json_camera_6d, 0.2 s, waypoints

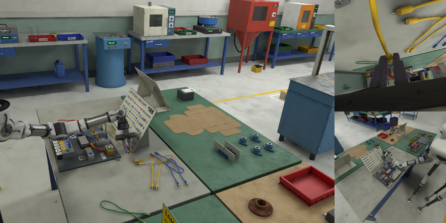R -220 221 1640, 25 91 -32, 92 -13 36, 12. Base. Camera 1003, 5 -90 -43
{"arm": {"position": [-0.220, 0.221, 1.640], "rotation": [-0.291, 0.386, 0.875, 0.922, -0.129, 0.364], "gripper": 0.012}, "base": [0.000, 0.000, 0.000]}

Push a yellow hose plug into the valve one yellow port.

{"arm": {"position": [-0.249, 0.143, 1.621], "rotation": [-0.175, 0.282, 0.943, 0.911, -0.318, 0.264], "gripper": 0.000}, "base": [-0.001, 0.000, 0.000]}
